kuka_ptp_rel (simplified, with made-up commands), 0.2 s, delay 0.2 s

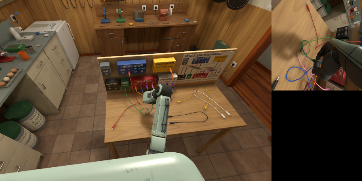R joints -72 24 96 19 -95 -92, 228 591 124, 43 32 -85, -87 38 -30, 0, tips 23 42 129, 25 68 131, 8 53 77, -14 51 69. Torso joints 729. Base. Head 83 48. Camera 39 79 847, 8 66 -74, 99 -12 0

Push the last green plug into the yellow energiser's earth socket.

PTP_REL {A1 -0.36, A2 -2.38, A3 1.51, A4 1.37, A5 0.00, A6 0.73}
